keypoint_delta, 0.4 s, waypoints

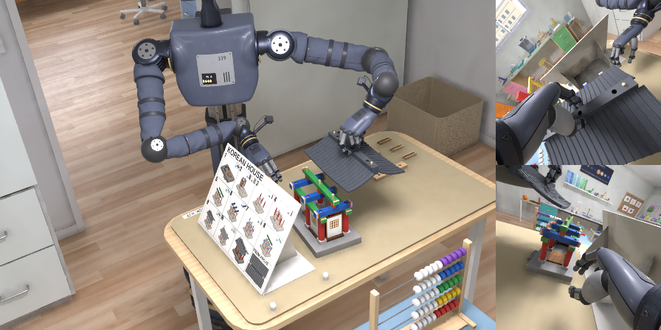R -7 1143 1662, 40 88 -25, 19 -35 -92, 31, tips 15 24 124, 24 70 126, 6 70 126, -10 40 66, -21 39 60. L 235 975 1546, 0 100 0, 91 0 41, 17, tips 14 -32 124, 23 -63 125, 6 -64 125, -10 -43 56, -22 -41 51. Base. Camera 1263, -5 55 84, 100 9 0

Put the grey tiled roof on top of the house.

R500500500499501504501498496t500500500i500500500m500500500r500500500l500500500 L421503468486500493512500507t502480493i499510497m499510496r500500500l500500500 B500500500
